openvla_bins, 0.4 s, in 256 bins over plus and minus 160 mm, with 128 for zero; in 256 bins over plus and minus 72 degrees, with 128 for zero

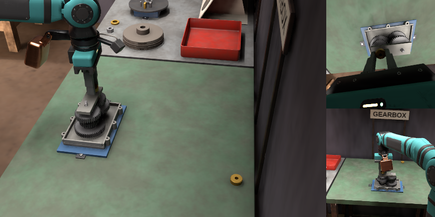R -185 -58 1057, 1 79 62, -7 61 -79, 27. Camera 1563, -1 -79 -62

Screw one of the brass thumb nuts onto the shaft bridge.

128 128 129 129 185 173 48
